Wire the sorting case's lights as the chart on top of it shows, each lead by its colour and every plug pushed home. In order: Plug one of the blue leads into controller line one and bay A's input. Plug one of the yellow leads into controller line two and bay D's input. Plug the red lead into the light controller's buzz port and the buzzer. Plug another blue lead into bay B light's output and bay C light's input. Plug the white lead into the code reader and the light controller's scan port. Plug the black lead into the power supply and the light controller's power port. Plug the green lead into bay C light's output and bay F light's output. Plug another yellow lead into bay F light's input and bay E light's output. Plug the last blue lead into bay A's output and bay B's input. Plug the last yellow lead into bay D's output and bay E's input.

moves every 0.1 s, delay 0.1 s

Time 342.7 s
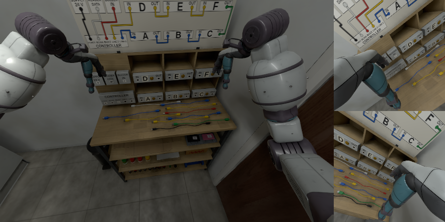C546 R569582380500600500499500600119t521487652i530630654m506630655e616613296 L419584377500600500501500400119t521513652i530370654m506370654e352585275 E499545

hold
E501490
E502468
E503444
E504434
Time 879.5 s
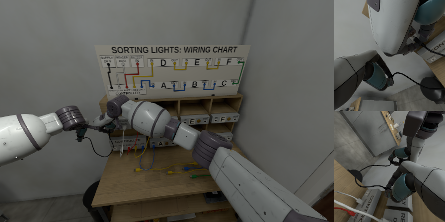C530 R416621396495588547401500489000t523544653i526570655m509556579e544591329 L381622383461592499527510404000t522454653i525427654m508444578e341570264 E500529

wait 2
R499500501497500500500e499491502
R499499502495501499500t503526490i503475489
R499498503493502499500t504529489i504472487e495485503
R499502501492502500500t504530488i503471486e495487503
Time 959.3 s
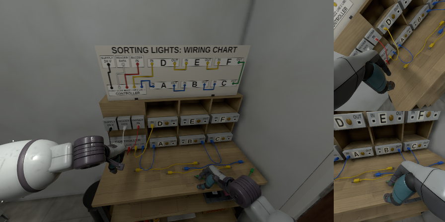C530 R549669348445583512531506595016t521533653i523584655m509554592e622654216 L444633344482598503485500401011t522464653i524420655m509445593e344575269 E500529

R503499506
R503499506
R502499506
R501499505
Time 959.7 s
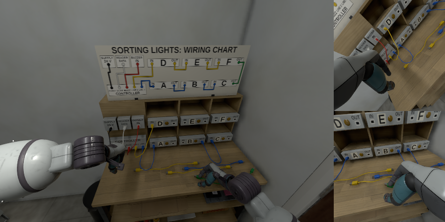C530 R550669350445583512531507595016t521533653i523584655m509554592e622654218 L444633344482598503485500401011t522464653i524420655m509445593e344575268 E500529

R501501503
R501502502
R500502502
R500502502
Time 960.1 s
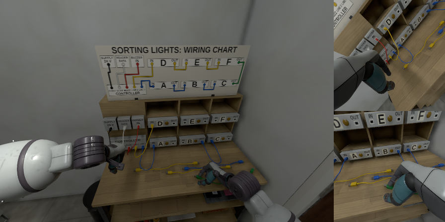C530 R551669351445583512531507595016t521533653i523584655m509554592e622654219 L444633344482598503485500401011t522464653i524420655m509445593e344575268 E500529

hold
R500502500
R500503500
R500503500
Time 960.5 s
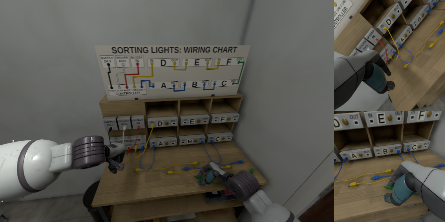C530 R550670352445583512531507595016t521533653i523584655m509554592e621654219 L444633344482598503485500401011t522464653i524420655m509445593e344575268 E500529

R500503500
R500502499
R499501497
R499501497
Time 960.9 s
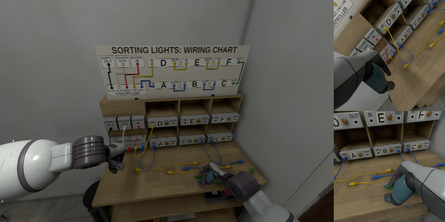C530 R551670352445583513531506595016t521533653i523583655m509554592e621654219 L444633345482598503485500401011t522464653i524420655m509445593e344575269 E500529

R499501497i499499500
R499501497
R498501497
R498501497
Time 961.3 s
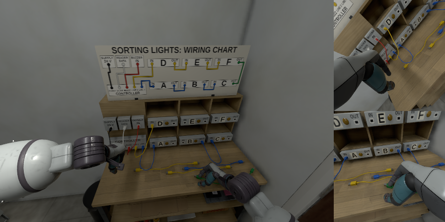C530 R550670350445583513531506595016t521533653i523584655m509554592e621654218 L444633344482598503485500401011t522464653i524420655m509445593e344575269 E500529

R498501497
R498501497
R498501497
R498501497
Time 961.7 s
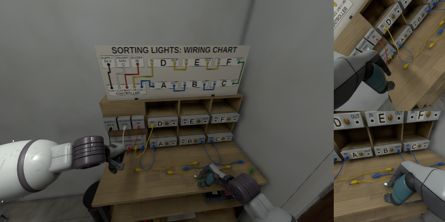C530 R550670349445583513531506595015t521533653i523582655m509554592e621654217 L444633344482598503485500401011t522464653i524420655m509445593e344575269 E500529

R499500497
hold
Ri500501500
hold
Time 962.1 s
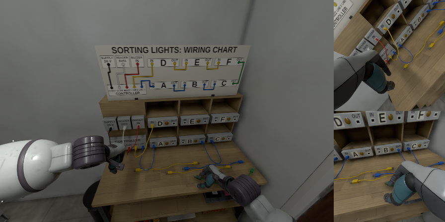C530 R549670348445583512531506595015t521533653i523583655m509554592e621654216 L444633344482598503485500401011t522464653i524420655m509445593e344575268 E500529

hold
R499500499
R499500498
R499500498
R500500498
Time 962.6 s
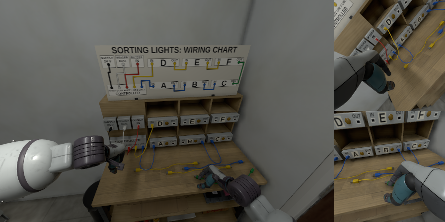C530 R549670348445583512531507595016t521533653i523583655m509554592e621654216 L444633344482598503485500401011t522464653i524420655m509445593e344575268 E500529

R500500498
R499500498
R499500498
R499501498
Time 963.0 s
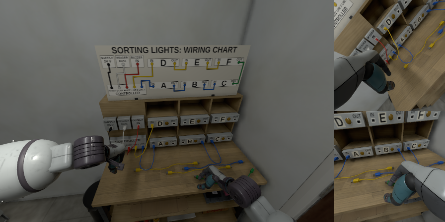C530 R549670347445583512531507595016t521533653i523583655m509554592e621654215 L444633344482598503485500401011t522464653i524420655m509445593e344575268 E500529

R499501498
R499501497
R499501497
R499501498
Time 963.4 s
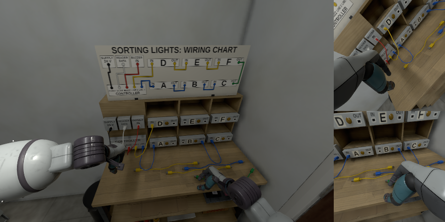C530 R548671346445583512531507595016t521533653i523583655m509554592e621654214 L444633344482598503485500401011t522464653i524420655m509445593e344575268 E500529

R499501498
R499501498
R499501497
R499502497
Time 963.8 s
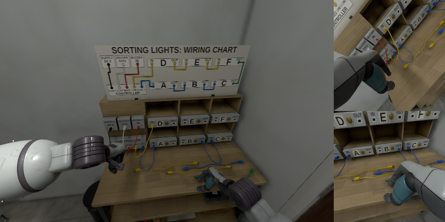C530 R548671345445583512531507595016t521533653i523583655m509554592e621654213 L444633344482598503485500401011t522464653i524420655m509445593e344575268 E500529

R499502497
R499502498
hold
hold
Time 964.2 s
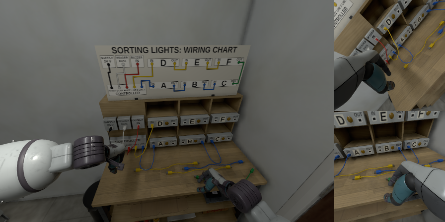C530 R548672344445583512531507595016t521533653i523583655m509554592e620654212 L444633344482598503485500401011t522464653i524420655m509445593e344575268 E500529

R500500500
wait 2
R500498499
R500496499
R499495498
R499495499
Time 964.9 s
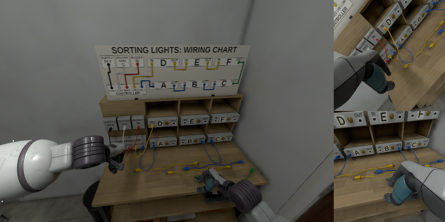C530 R548671343445583512531507595016t521533653i523583655m509554592e621654212 L444633344482598503485500401011t522464653i524420655m509445593e344575268 E500529

R500495501
R501495504
R502496505
R502497505
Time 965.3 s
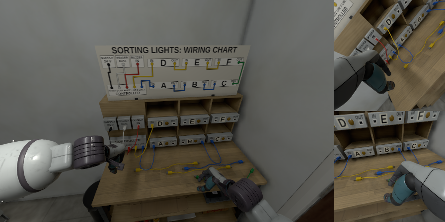C530 R548669344445583512531507595016t521533653i523583655m509554592e621654214 L444633344482598503485500401011t522464653i524420655m509445593e344575268 E500529

R502498505
R502499505
R502501505
R502501505
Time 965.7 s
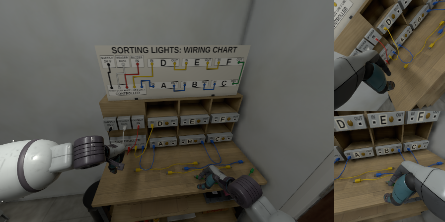C530 R548668346445583512531507595016t521533653i523583655m509554592e621654216 L444633344482598503485500401011t522464653i524420655m509445593e344575268 E500529

R502501505
R502500506
R502501506
R502501506
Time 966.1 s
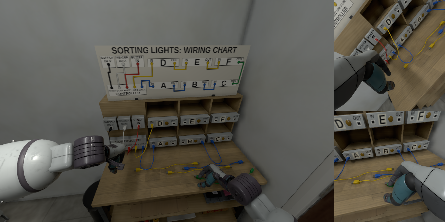C530 R549668349445583512531507595016t521533653i523583655m509554592e621654217 L444633344482598503485500401011t522464653i524420655m509445593e344575268 E500529

R502501505
R502500505
hold
hold
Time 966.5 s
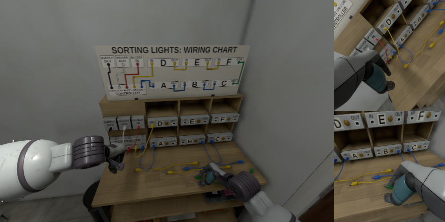C530 R550668351445583512531507595016t521533653i523583655m509554592e621654219 L444633344482598503485500401011t522464653i524420655m509445593e344575268 E500529

R500500500
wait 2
R500502501
R499503501
R498503501
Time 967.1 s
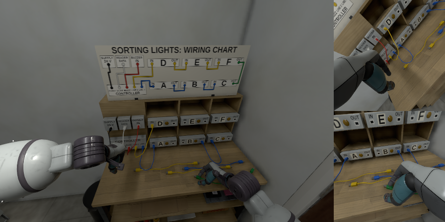C530 R550669351445583512531507595016t521533653i523583655m509554592e621654219 L444633344482598503485500401011t522464653i524420655m509445593e344575268 E500529

R499503501
R499503500
R500503499
R500503499
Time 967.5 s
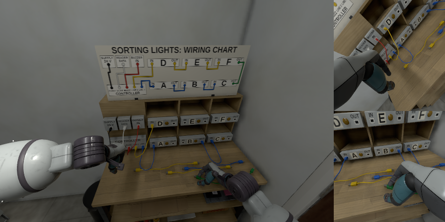C530 R550670351445583512531507595016t521533653i523583655m509554592e620654219 L444633344482598503485500401011t522464653i524420655m509445593e344575268 E500529

R500503500
R499504500
R499505501
R500505501
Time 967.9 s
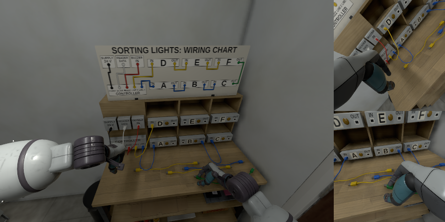C530 R550670352445583513531506595015t521533653i523582655m509554592e620655219 L444633345482598503485500401011t522464653i524420655m509445593e344575269 E500529

R500505502i499501500
R500504503
R500503503i498503501
R500503503
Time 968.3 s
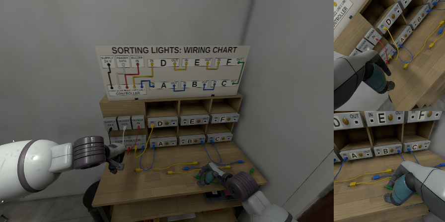C530 R550671353445583513531506595014t521533653i523580654m509554592e620655219 L444634345482598503485500401011t522464653i524420655m509445593e344575269 E500529

R501503503i498506501
R501503503
R501503504i498508502
R501503504i498509502
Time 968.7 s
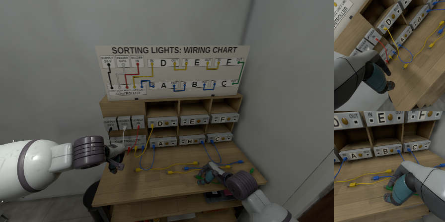C530 R550670354445583513531506595014t521533653i523580654m509554592e620655221 L444633345482598503485500401011t522464653i524420655m509445593e344575269 E500529

R501503504i498509502
R501503504i499504500
Ri499500500
R500500503i500498499
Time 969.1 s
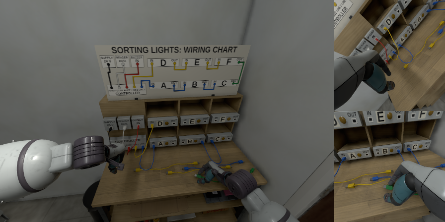C530 R551671355445583512531507595018t521533653i522589656m509554592e620654221 L444633344482598503485500401011t522464653i524420655m509445593e344575268 E500529

R500500503i500496499
R501500503i500496499
R501501502i500497500
R501501501i500498500
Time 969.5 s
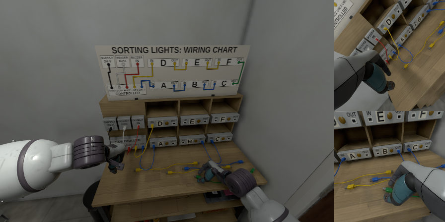C530 R551671356445583512531507595017t521532653i522585655m509554592e620655222 L444633344482598503485500401011t522464653i524420655m509445593e344575268 E500529

hold
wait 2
R500499499
R499497497
R499496497
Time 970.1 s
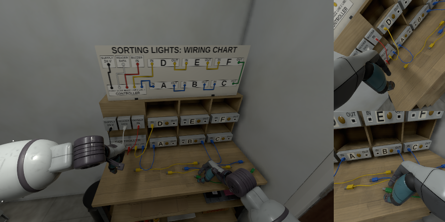C530 R551671356445583512531507595016t521532653i523584655m509554592e620654222 L444633344482598503485500401011t522464653i524420655m509445593e344575268 E500529

R499497497
R499499496
R499500494
R499500494
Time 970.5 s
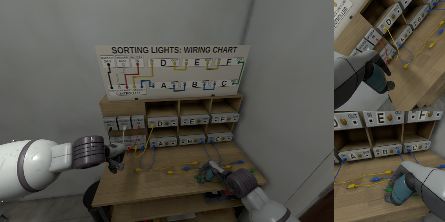C530 R551670354445583512531507595016t521532653i523584655m509554592e620654221 L444633344482598503485500401011t522464653i524420655m509445593e344575268 E500529

R498500494
R498501494
R498501495
R498502497
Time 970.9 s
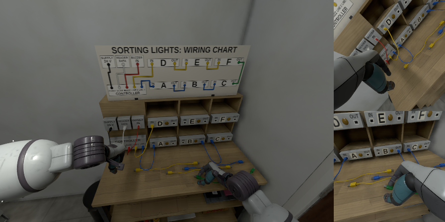C530 R550670352445583512531506595016t521532653i523584655m509554592e620655219 L444633344482598503485500401011t522464653i524420655m509445593e344575268 E500529

R499503499
R500504500
R500506500
R500507499
